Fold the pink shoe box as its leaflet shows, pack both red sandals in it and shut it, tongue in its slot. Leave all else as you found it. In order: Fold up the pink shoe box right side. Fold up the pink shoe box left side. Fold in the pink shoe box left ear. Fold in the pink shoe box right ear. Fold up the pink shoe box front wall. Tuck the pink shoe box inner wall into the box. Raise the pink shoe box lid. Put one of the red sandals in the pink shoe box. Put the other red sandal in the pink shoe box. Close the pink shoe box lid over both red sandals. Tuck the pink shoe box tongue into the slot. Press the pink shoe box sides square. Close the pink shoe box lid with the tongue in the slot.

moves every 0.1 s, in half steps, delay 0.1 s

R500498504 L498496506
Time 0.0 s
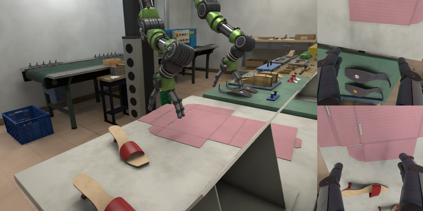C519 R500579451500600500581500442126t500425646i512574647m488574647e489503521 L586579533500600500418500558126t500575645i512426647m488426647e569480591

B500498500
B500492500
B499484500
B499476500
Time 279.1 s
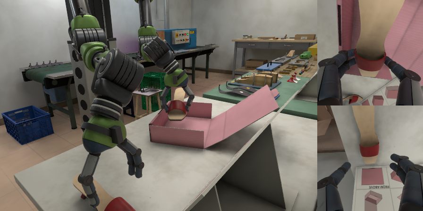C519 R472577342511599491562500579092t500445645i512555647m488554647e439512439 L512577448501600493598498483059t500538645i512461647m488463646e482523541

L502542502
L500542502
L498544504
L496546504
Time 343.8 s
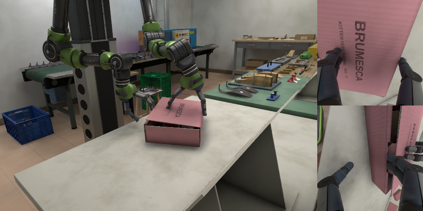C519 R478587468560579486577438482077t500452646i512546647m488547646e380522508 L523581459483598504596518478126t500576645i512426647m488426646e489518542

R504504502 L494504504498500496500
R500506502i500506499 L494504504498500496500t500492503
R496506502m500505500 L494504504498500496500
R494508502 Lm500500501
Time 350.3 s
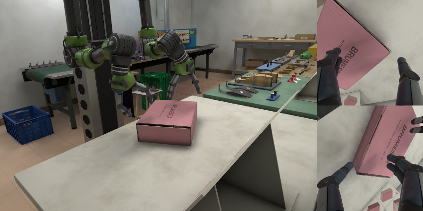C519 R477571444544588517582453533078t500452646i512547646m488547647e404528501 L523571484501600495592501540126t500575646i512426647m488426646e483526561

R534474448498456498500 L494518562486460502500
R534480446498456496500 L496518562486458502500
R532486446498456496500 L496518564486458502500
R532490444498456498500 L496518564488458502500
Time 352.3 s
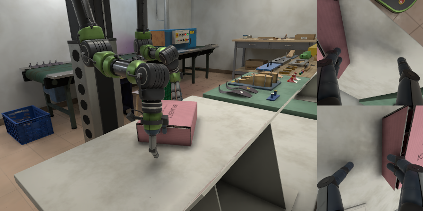C519 R494591410511589544520455587078t500452646i512547646m488547647e435522466 L520590518515595473522524595126t500575646i512426647m488426646e471528595

R500500506 L498500494
R502500508 L496500486
R504500512 L494500484
R504498512 L494500486
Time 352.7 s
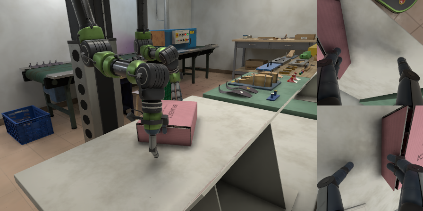C519 R494591411511589544520455587078t500452646i512547646m488547647e435522467 L520590516515595472523524594126t500575646i512426647m488426646e472528594

R502498510 L494500490
R502498510 L496498492
R502498510 L496498492
R502500510i500501500 Li500497499
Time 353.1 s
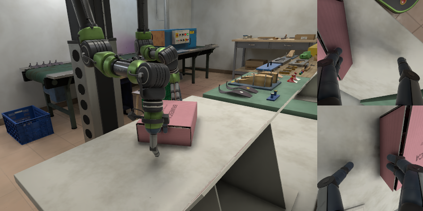C519 R495591413511589544520455587077t500452646i512546646m488546647e435522468 L519590515515595472522524594126t500575646i512429647m488428647e472528593

R502500508 L498500492i500496499
R500500508m500502499 L498502494i500495498m500497499
L498502494
R500500506i500502500 Li500493498m500496499
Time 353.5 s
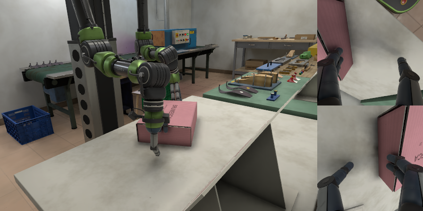C519 R495591414511589544520455587076t500452646i512546647m488545646e435523468 L519590514515595472522524594126t500575646i512429648m488428647e473528592

Li500493497
Ri500503500m500503500 Li500493497m500496498
Rm500503500 Li500494497
Li500494497
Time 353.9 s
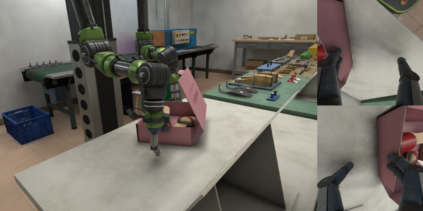C519 R495591414511589544520455587078t500452646i512547647m488547646e435523468 L519590513515595473522524594126t500575646i512427647m488426647e473528592

Li500494497m500497499
Li500494497
R498498500 L500496502
R490496478500502500500 L510492522500502500500i500494498
R480494454500504500500m500502501 L524486546502504502500m500499500
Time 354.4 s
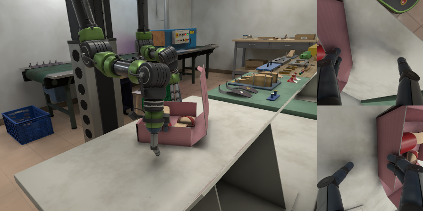C519 R495591414511589544520455587078t500452646i512547647m488547646e435523468 L519590514515595473523524595126t500575646i512425646m488425646e473528592

R464486450500514500500i500500501m500500501 L536482546504512504500i500499500m500501501
R450478466502524500500i500499500m500499500 L544480528506522506500i500504502m500502501
R444470490502532500500m500498500 L548474504508530508500i500505502
R446466504502536502500 L550472492508536508500m500502500
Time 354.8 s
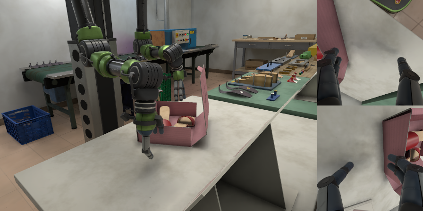C519 R489589406515589544528454584079t500452646i512548647m488548647e434522465 L525587519510596474530522593126t500575646i512423646m488425647e471528593

R452464514502536502500 L550468488508538508500m500501500
R456464522502536502500 L550468488508538506500
R458464528502536500500 L552466490508540504500
R460466530502536500500 L554464492508540504500
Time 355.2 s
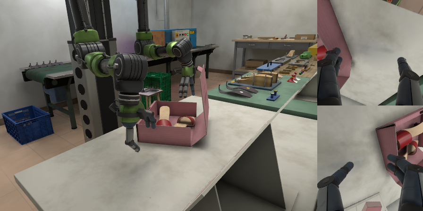C519 R480582409525589539548453574078t500452646i512547647m488547647e427525472 L534582517498598478551520584126t500575646i512425646m488426647e475529585

R462468534502536500500 L558458490510540504500
R464472534502536500500 L562454490510540504500
R466474538500536500500 L564450490510542502500
R466478538500536500500 L568446492510542502500
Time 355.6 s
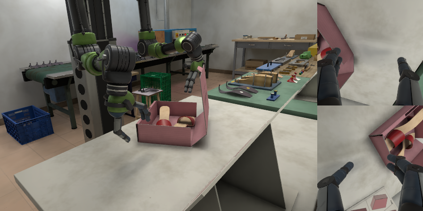C519 R474577414533588534563453562078t500452646i512547647m488547647e421527480 L544574515491598485569517570126t500575646i512425646m488426647e482528577

R466480540500536500500 L570444492510542500500
R468486542500536498500 L568444492510542498500
R472496544498536498500 L562452486506542498500
R476508546498536498500 L556462478500542500500
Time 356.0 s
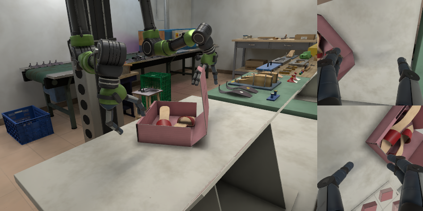C519 R470575420539588526573453549078t500452646i512547647m488547647e417528486 L555566514488599492583514554126t500575646i512425646m488426647e488527571

R478516552498534498500 L546472466494542502500
R478520558500534498500 L540478458490542502500
R478522566502536496500 L536480452486542502500
R478524572502536496500 L536480448484540500500
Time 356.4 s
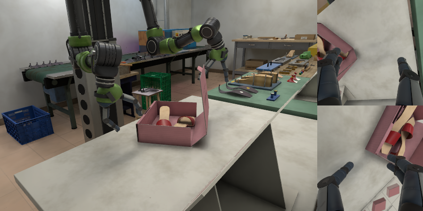C519 R466578430545588515582452531078t500452646i512547647m488547647e408528499 L564561507484598492595517528126t500575646i512425646m488426647e495525565

R478522578502536498500 L536480444482540500500
R480522582502536498500 L536480442480538498500
R478520580502536500500 L538472432478536498500
R476522576504534500500 L544466422478532496500
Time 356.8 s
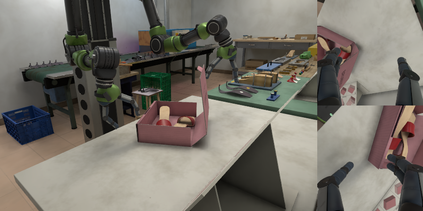C519 R462582443549587506586451512078t500452646i512547647m488547647e399526511 L570558497482597485598519503126t500575646i512425646m488426647e501523560

R476520570504532500500 L546464414484526496500
R478518566502532498500 L544466410490518498500
R482514560502532498500 L526474406498514500500
R484510554500530498500 L504482404502512500500
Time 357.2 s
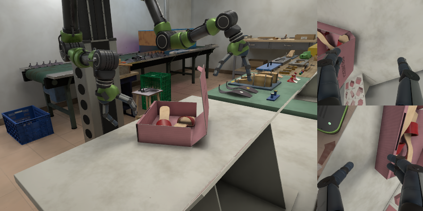C519 R459585453549587499587451497078t500452646i512547647m488547647e392523518 L577553483481596481598517490126t500575646i512425646m488426647e508518554

R492506546500528498500 L478488402506514500500
R502504538498526498500 L458492402508514500500
R518506534498522498500 L444496404510514498500
R532514538498514498500 L434502406512512498500
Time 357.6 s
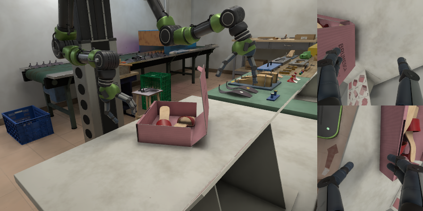C519 R458586460549587490585450483078t500452646i512547647m488547647e383520521 L574551467479597487597519483126t500575646i512425646m488426647e513511542

R542526546500506498500 L430504410514510496500
R544534550500498498500 L432502418514508494500
R532528540502496500500 L450500442510506494500
hold
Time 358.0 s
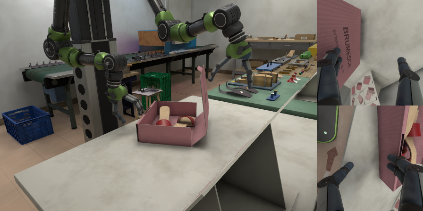C519 R465591467549586487584449480078t500452646i512547647m488547647e378520513 L563552451481598496596518478126t500575646i512425646m488426647e511505531

R504504510
hold
hold
hold
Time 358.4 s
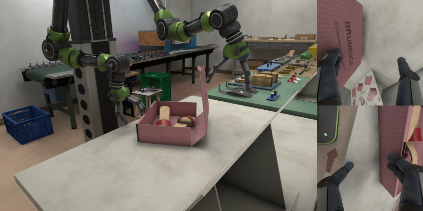C519 R466592469549587488584450480078t500452646i512547647m488547647e378520510 L561552449482598497596517478126t500575646i512425646m488426647e510504528

R504498500 L484512506
R506498500 L468524510500500498500
R510498500 L456536514
R510498500 L454540514500500496500
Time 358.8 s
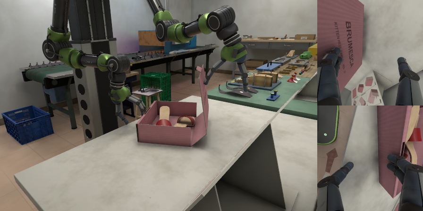C519 R467592469549587489584450480078t500452646i512547647m488547647e379521510 L557555450482598497596517478126t500575646i512426646m488426647e507506530

L456542514
L460544512
L466544512498500498500
L468544510
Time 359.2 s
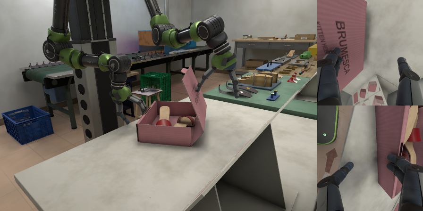C519 R468592469549587488584450480077t500452646i512547647m488546647e379521509 L551562452484599497596515478126t500575646i512426646m488426647e503510533

L472546510498500496500
R500498502 L476546508
Rm500501500 L482546506
Ri500501500 L490542502500500498500i500501501
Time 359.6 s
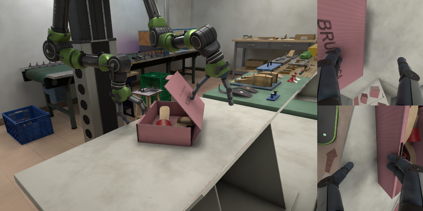C519 R468592469549587488584450480077t500452646i512547647m488546647e379521509 L546570453485599497597513478126t500575646i512426646m488426647e500513536

L498538502
Rm500502499 L504538502
L508534502498500498500
L510530502i500502500
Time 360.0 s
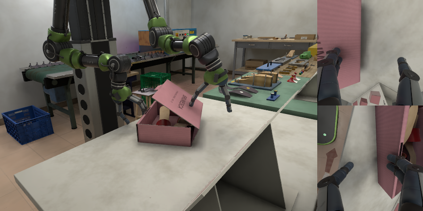C519 R468592469549587489584450480077t500452646i512547647m488546646e379521509 L546577453486599497597513478126t500575646i512425647m488426647e499513536

L514526500498500496500
Rm500502500 L518522498i500503501
L522520496i500504502
L522516496i500506502
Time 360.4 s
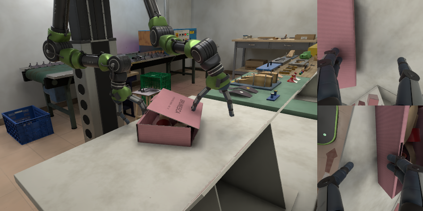C519 R468592469549587488584450480078t500452646i512547647m488547646e379521509 L549581452487599497597512478126t500575646i512422645m488426647e500512535

L520514496
Rm500502501 L520512496498500496500i500508503
L518514496
L516514496i500508503
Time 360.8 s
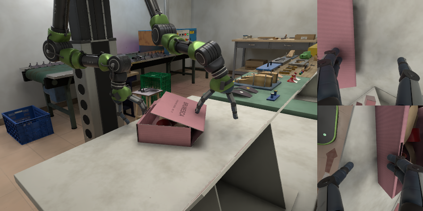C519 R468592469549587488584450480078t500452646i512547647m488547647e379521509 L553583451487599497597512477126t500575646i512424646m488426647e503509532

L514512498
L512512500i500509503
Rm500501500 L508510502i500510504
L504508502i500510504
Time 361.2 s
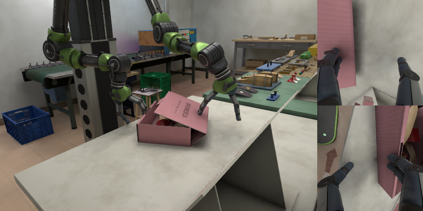C519 R468592469549586488584450480078t500452646i512547647m488547647e379521509 L555585451487599497597512477126t500575646i512423645m488426647e505507530

Li500511504
hold
Li500511504
hold
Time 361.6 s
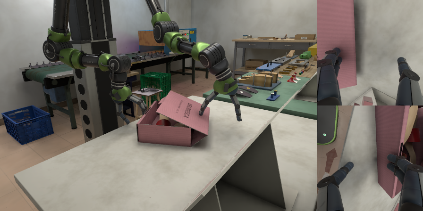C519 R468592469549586488584450480078t500452646i512547647m488547647e379521509 L555585451487599497597512477126t500575646i512426646m488426647e505507530

hold
hold
Rm500501499
Li500506503
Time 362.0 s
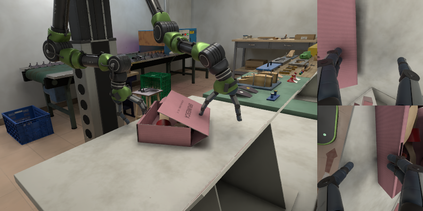C519 R468592469549586488584450480078t500452646i512547647m488547647e379521509 L555585451487599497597512477126t500575646i512428647m488426647e505507530

L500508502
L500512502i500505502
L502516502
L502518502
L502520502i500507502
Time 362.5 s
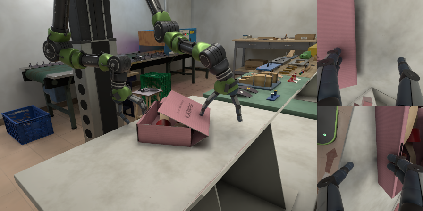C519 R468592469549587488584450480078t500452646i512547647m488547646e379521509 L556585450486599497597513477126t500575646i512425647m488426647e507506529

Rm500500501 L502520502
Li500510503
L496516504i500512504
Li500514505
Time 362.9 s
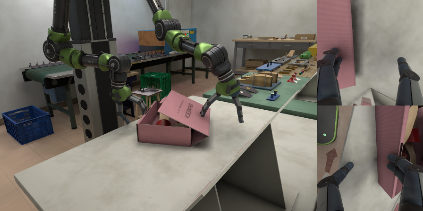C519 R468592469549587488584450480078t500452646i512547647m488547647e379521509 L557586450485599497596514477126t500575646i512421644m488426647e508504528

L494514504i500515506
Li500516506
Li500517506
Li500518507
Li500519507
Li500519507
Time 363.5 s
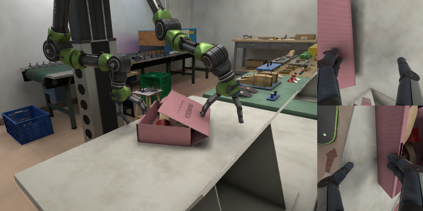C519 R468592469549587488584450480078t500452646i512547647m488547647e379521509 L557586450485599497596514477126t500575646i512422645m488426647e508504527

Rm500501499 Li500515505
Li500506502
Li500501500
Li500497499
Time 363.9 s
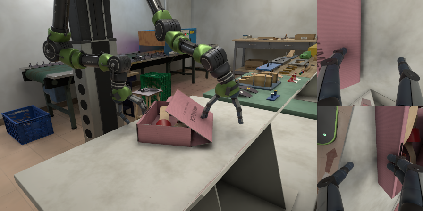C519 R468592469549587489584450480078t500452646i512547647m488547646e379521509 L557588450487599497597512477126t500575646i512439651m488426647e507505528

Li500495498
Rm500500501 Li500493498
Li500491497
Li500489496
Li500487495
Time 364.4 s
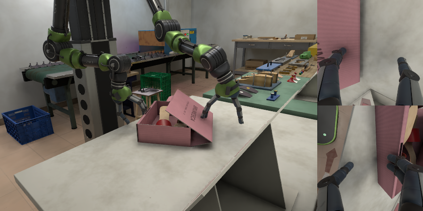C519 R468592469549587488584450480078t500452646i512547647m488547647e379521509 L557588450487599496597512477126t500575646i512436650m488425646e507505528

Li500487495
Li500487495
hold
Li500488495
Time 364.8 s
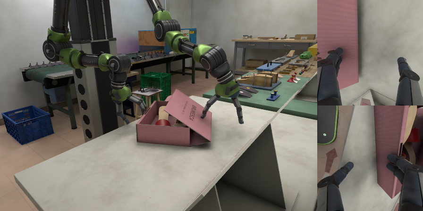C519 R468592469549586488584450480077t500452646i512546647m488546647e379521509 L557588450488599496597511477126t500575646i512430648m488426646e507505528

Rm500502499
Li500488496
Rm500503499
hold
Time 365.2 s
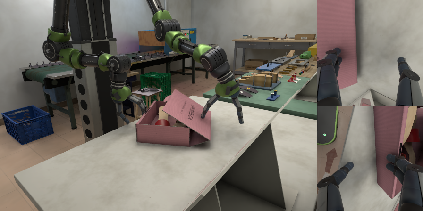C519 R468592469549586488584450480076t500452646i512545646m488545646e379521509 L557587450488599496597511477126t500575646i512425646m488426646e507505528

R502500500i500504500m500504500 Li500492496
Li500493496
Rm500505500 Li500494496
Ri500505500 Li500494497
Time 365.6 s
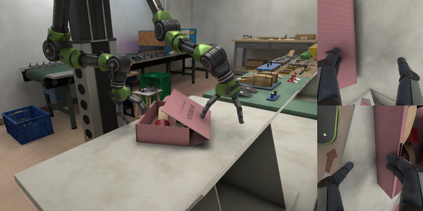C519 R468592469549586489584450480076t500452646i512545646m488545646e379521509 L557587450487599496597512477126t500575646i512424646m488426646e507505528

Li500495497
Rm500506501 Li500495498
Ri500506501 Li500496498
hold
Ri500506500m500506500 Li500496499
Li500496499
Li500497499
hold
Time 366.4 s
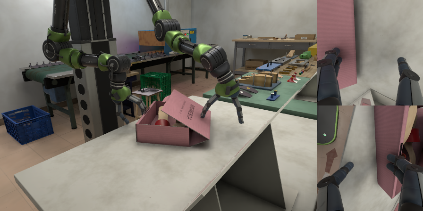C519 R468592469549586489584450480077t500452646i512546647m488546647e379521510 L557587450487599496597512477126t500575646i512424646m488426646e507505528

Rm500506499
Ri500506499 Li500498499
Rm500507499
hold
Ri500507500 Li500499500
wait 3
Rm500506500
Li500499500
hold
Li500500499
Li500500499
hold
